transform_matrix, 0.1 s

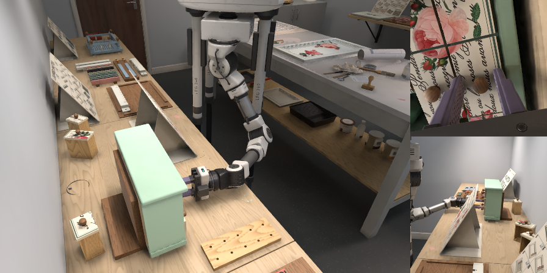R 791 -56 72, 54 -84 0, 0 -1 -100, 39. Base. Camera 1406 207 718, -81 -20 -55, -24 97 0
matrix: -0.839 -0.003 0.544 0.791 -0.544 -0.005 -0.839 -0.056 0.005 -1.000 0.003 0.072; gripper: 0.039
base: 0.000 0.000 0.000

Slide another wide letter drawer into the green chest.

matrix: -0.839 0.003 0.544 0.787 -0.544 -0.008 -0.839 -0.053 0.002 -1.000 0.008 0.073; gripper: 0.038
